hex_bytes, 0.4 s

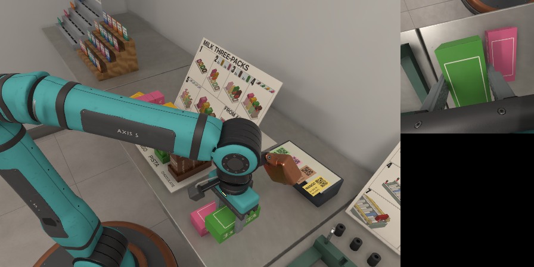R 69 577 383, 0 100 0, -59 0 81, 55. Base. Camera 694, 0 64 77, 100 0 0

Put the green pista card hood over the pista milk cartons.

741BDF64F80380781B858800800800
